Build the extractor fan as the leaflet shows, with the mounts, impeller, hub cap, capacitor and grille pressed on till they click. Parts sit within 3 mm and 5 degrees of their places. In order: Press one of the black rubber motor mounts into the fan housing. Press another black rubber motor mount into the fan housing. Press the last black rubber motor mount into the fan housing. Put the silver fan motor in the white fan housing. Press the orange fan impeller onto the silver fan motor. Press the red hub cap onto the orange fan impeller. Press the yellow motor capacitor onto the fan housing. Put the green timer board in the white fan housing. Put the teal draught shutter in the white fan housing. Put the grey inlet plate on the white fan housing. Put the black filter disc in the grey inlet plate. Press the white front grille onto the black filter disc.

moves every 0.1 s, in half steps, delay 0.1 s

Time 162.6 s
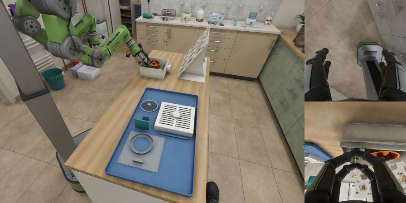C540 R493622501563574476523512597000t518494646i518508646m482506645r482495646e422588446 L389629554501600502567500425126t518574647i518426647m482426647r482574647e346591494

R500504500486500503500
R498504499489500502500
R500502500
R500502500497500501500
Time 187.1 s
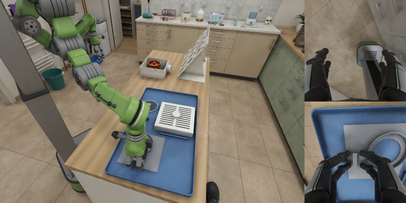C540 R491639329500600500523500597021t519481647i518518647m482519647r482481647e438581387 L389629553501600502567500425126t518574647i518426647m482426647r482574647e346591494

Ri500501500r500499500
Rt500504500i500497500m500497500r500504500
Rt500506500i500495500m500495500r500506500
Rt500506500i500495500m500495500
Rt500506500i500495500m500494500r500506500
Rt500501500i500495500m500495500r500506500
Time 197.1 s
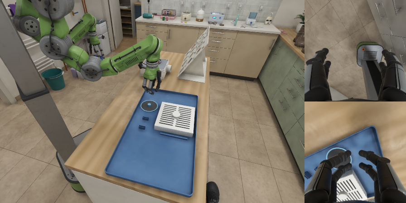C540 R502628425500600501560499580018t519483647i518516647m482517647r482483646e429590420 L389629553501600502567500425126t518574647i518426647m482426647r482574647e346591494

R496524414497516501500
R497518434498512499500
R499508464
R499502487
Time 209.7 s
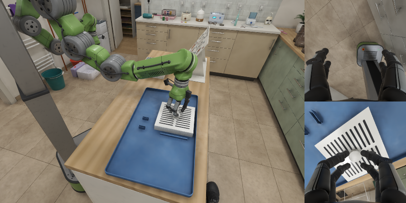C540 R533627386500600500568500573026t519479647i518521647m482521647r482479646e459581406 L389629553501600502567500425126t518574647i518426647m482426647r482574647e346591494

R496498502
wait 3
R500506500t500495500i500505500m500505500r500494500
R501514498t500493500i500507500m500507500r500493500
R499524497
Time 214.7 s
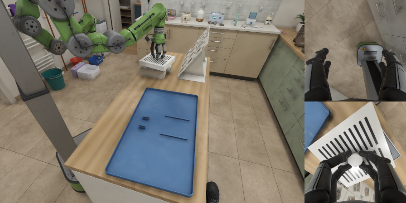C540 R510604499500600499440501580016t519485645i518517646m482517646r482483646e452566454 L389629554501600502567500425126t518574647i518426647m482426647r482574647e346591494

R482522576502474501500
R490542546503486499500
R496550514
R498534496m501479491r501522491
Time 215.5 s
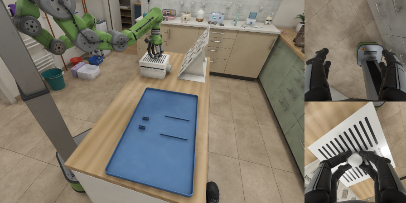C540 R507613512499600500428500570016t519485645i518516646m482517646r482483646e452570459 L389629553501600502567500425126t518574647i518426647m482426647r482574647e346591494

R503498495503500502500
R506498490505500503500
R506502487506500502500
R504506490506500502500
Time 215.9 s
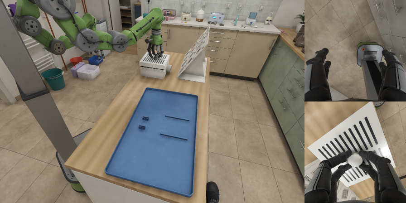C540 R508613511498600502428498569016t519485645i518516646m482517646r482483646e453571458 L389629554501600501567500425126t518574647i518426647m482426647r482574647e346591494

R500508496
R497506501
R494502506
R493500507
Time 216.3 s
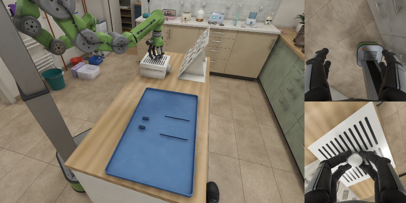C540 R508615511498600504428496569016t519485645i518516646m482517646r482483646e453572457 L389629553501600502567500425126t518574647i518426647m482426647r482574647e346591494

R493502507498500499500i501479491m501479491r501522491
R495504504495500497500i501479491m501479491r501522491
R496506502495500497500i501479490m501478490r501522490
R497510501495500497500i501479490m501478490r501522490
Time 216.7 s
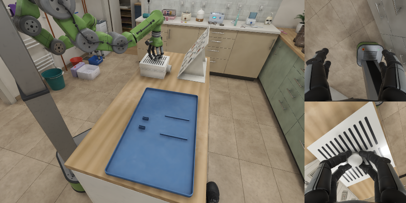C540 R508616513499600501428498569016t519485645i518516646m482517646r482483646e452572459 L389629553501600502567500425126t518574647i518426647m482426647r482574647e346591494

R497514501i501479491m501479491r501522490
R497514501i501479491m501479491r501522491
R498510499i501479491m501479491r501522491
R497508498i501479491m501479491r501522491
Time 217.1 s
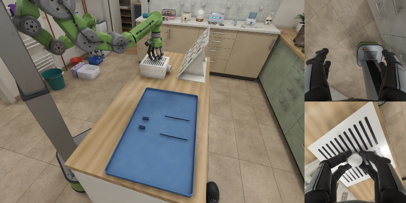C540 R508618513500600500428500569016t519484645i518516645m482516646r482483646e452572459 L388629553501600502567500425126t518574647i518426647m482426647r482574647e346591494

R498498499i501479491m501479491r501522491
R497490501i501479491m501479491r501522491
R496488500i501479491m501479491r501522491
R497488498i501479491m501479491r501522490
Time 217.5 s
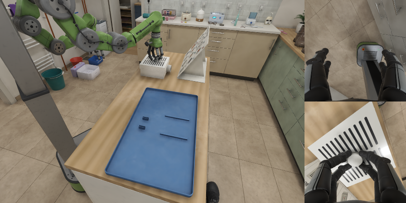C540 R508618513500600500428500569016t519485645i518516646m482516646r482483646e452572459 L389629554501600501567500425126t518574647i518426647m482426647r482574647e346592494

Ri501479491m501479491r501522490
Ri502479491m502479491r501522490
Ri502479491m502479491r502523490
Ri502479491m502479491r502523490
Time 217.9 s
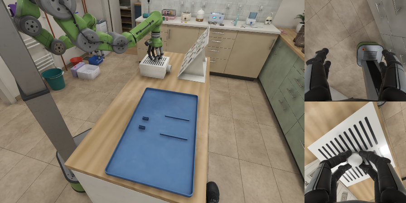C540 R507618513500600500428500569016t519485645i518516646m482517646r482483646e452572459 L389629554501600502567500425126t518574647i518426647m482426647r482574647e346591494

Ri502479491m502479491r502523490
Ri502479490m502479490r502522490
Ri502479490m502479490r502522490
Ri502480491m502480491r502521491
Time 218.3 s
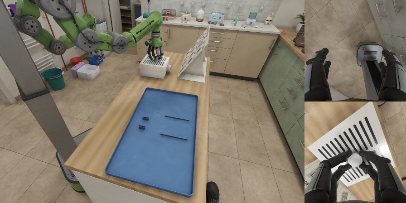C540 R508618513500600500428500569016t519485645i518516646m482517646r482483646e452572459 L389629554501600502567500425126t518574647i518426647m482426647r482574647e346591494

R497494498t499507497i501490496m501490496r501510496
R497496498t500499500i500500501m500500501r500500501
R498488499i500501500m500501500r500499500
R498470499t500499500i500501500m500501500r500499500
R497448498t500499500i500501499m500502499r500499499
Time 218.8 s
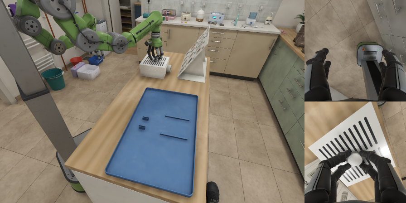C540 R508617513500600500428500569020t520482646i518519647m482519647r482481647e452572459 L389629554501600502567500425126t518574647i518426647m482426647r482574647e346591494

R496432495t500494500i500506500m500506500r500494500
R498416496t499488500i500512500m500512500r500489500
R498408499t499483500i500516500m500516500r500484500
R498416499t499482501i500518500m500518500r500482500
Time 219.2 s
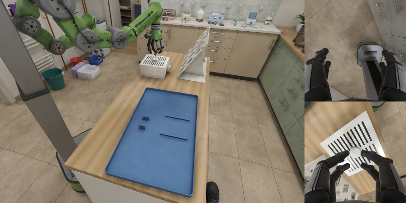C540 R507601513500600500428500569036t519474646i518526646m482526646r482474646e453562460 L389629554501600502567500425126t518574647i518426647m482426647r482574647e346591494

R498432499t500482501i500519500m500519500r500481500
R498456499t500482500i500519500m500519500r500481500
Rt500482500i500519500m500519500r500481500
Rt500483500i500519500m500518500r500482500
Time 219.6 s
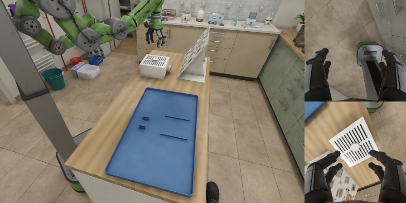C540 R507590513500600500428500569077t519453647i518546647m482546647r482454647e454554461 L389629554501600502567500425126t518574647i518426647m482426647r482574647e346591494

R498500496t500485501i500518500m500518500r500482500
Rt500485500i500516500m500516500r500484500
hold
Rt500494499
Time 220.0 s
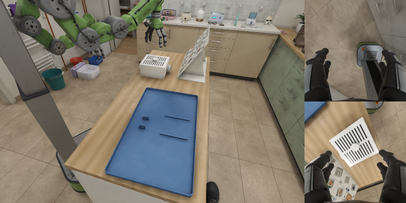C540 R507589513500600500428500569126t519429647i518572647m482572647r482428647e454554461 L389629554501600502567500425126t518574647i518426647m482426647r482574647e346591494

hold
R499498497
R500498496
hold
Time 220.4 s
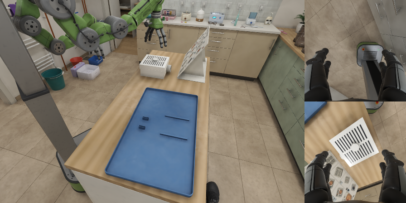C540 R507589513500600500428500569126t519426646i518574647m482574647r482426647e454554461 L389629554501600502567500425126t518574647i518426647m482426647r482574647e346591494

hold
hold
hold
hold
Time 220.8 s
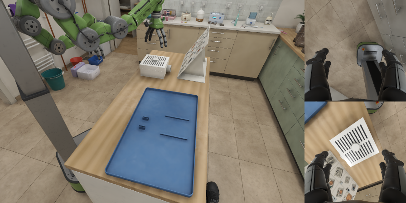C540 R507589512500600500428500569126t519426646i518574647m482574647r482426647e454554461 L389629554501600502567500425126t518574647i518426647m482426647r482574647e346591494

hold
hold
hold
hold
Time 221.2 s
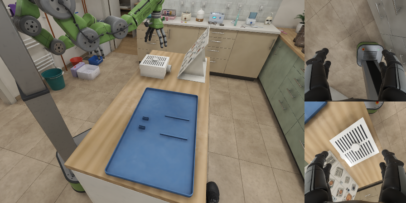C540 R507589512500600500428500569126t519426646i518574647m482574647r482426647e454554461 L389629554501600502567500425126t518574647i518426647m482426647r482574647e346591494

done
